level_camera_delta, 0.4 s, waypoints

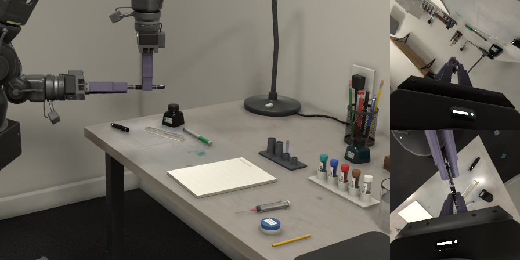R -112 452 1612, 0 100 0, -14 0 99, 12. L -175 458 1605, 99 1 14, -13 41 90, 17. Camera 1348, 1 33 94, 100 -3 0

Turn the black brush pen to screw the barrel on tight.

R500500500500500500496 L501500499407499487500
